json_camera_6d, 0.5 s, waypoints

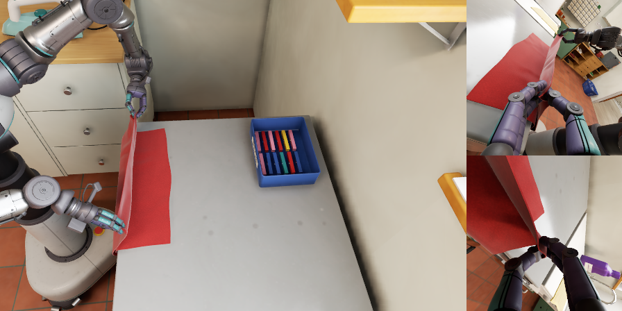R -251 159 721, 73 51 46, 65 -34 -68, 0, tips 0 -3 97, 8 0 98, -8 2 98. L -271 -115 914, 6 96 -29, -77 -14 -63, 0, tips 0 4 97, 8 -2 98, -8 -1 98. Camera 776, 6 -58 -81
{"right": {"position": [-0.251, 0.159, 0.721], "rotation": [0.186, -0.793, 0.581, 0.654, -0.341, -0.675], "gripper": 0.000, "thumb": [0.000, -0.003, 0.097], "index": [0.008, 0.000, 0.098], "middle": [-0.008, 0.002, 0.098]}, "left": {"position": [-0.271, -0.115, 0.914], "rotation": [0.640, -0.255, -0.725, -0.766, -0.142, -0.627], "gripper": 0.000, "thumb": [0.000, 0.004, 0.097], "index": [0.008, -0.002, 0.098], "middle": [-0.008, -0.001, 0.098]}}

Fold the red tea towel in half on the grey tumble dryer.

{"right": {"position": [-0.251, 0.159, 0.722], "rotation": [0.186, -0.793, 0.581, 0.655, -0.341, -0.675], "gripper": 0.000, "thumb": [0.000, 0.015, 0.085], "index": [0.008, -0.015, 0.089], "middle": [-0.008, -0.015, 0.088]}, "left": {"position": [-0.271, -0.114, 0.915], "rotation": [0.640, -0.255, -0.725, -0.766, -0.142, -0.627], "gripper": 0.000, "thumb": [0.000, -0.016, 0.085], "index": [0.008, 0.014, 0.088], "middle": [-0.008, 0.015, 0.089]}}
